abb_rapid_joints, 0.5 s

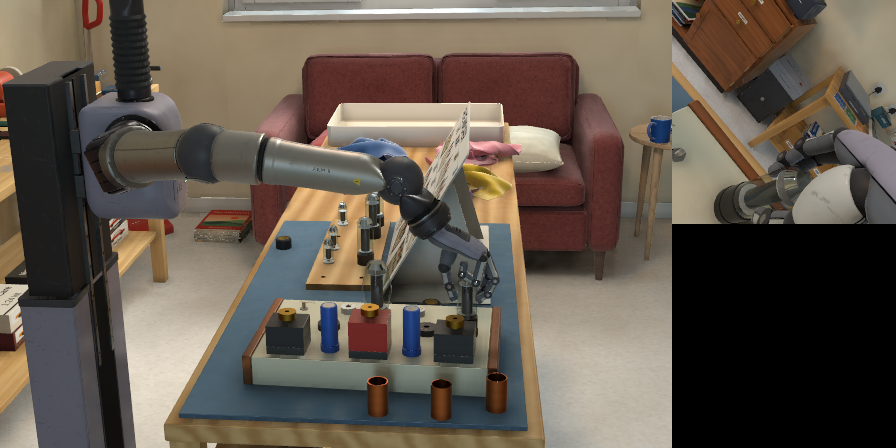R joints 112 47 50 51 -62 -45 -3, 657 -376 119, 0 -1 -100, 100 0 0, 25, tips 12 21 104, 20 59 105, 6 59 105, -8 36 47. Torso joints 731. Base. Camera 669 -1847 718, -13 94 -31, 99 13 -3
MoveAbsJ [111.9,46.6,50.3,51.3,-62.4,-45.0,-3.4], vmax, fine, tool0;
g_MoveTo 25.2;
Set_thumb [11.6,21.2,104.1];
Set_index [20.5,59.1,105.0];
Set_middle [5.9,58.9,104.5];
Set_ring [-8.4,36.5,46.8];
Set_torso [731.1];
Set_base [0.0,0.0,0.0];

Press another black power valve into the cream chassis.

MoveAbsJ [111.7,46.6,50.2,51.3,-62.5,-44.9,-3.4], vmax, fine, tool0;
g_MoveTo 46.4;
Set_thumb [12.5,9.6,104.1];
Set_index [20.4,69.0,105.0];
Set_middle [5.9,69.3,104.6];
Set_ring [-8.4,33.8,52.8];
Set_base [0.1,0.0,0.0];
